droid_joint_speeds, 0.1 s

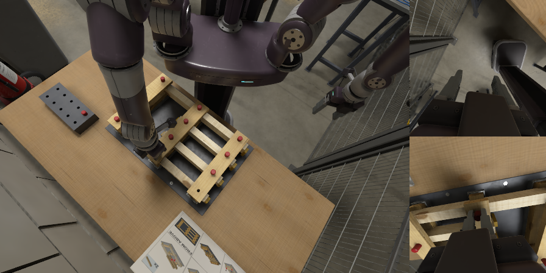R joints 6 29 26 110 0 16 30, 390 -225 120, 0 0 -100, -59 -81 0, 16. L joints 59 12 30 127 0 10 -71, 189 404 156, 0 0 -100, -20 -98 0, 69. Torso joints 788. Base. Camera 562 -85 768, -36 4 -93, -6 100 7

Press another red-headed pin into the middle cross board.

[0.01, 0.04, 0.01, -0.03, 0.00, -0.02, -0.01, 0.99, -0.01, 0.00, 0.00, 0.00, -0.01, 0.00, 0.01, 0.26, 0.000, 0.000, 0.000, 0.00]
